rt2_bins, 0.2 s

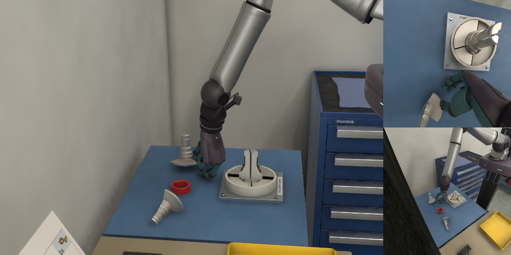R 545 -208 35, 53 -51 -67, -49 46 -74, 27, tips 15 28 124, 23 66 126, 4 74 126, -10 40 66, -21 39 59. Base. Camera 576 1156 690, -1 -93 -37, -100 2 -3

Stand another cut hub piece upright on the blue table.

0 123 133 147 129 129 123 181 128 128 128 128 128 128 130 126 128 128 128 128 128 128 128 128 128 128
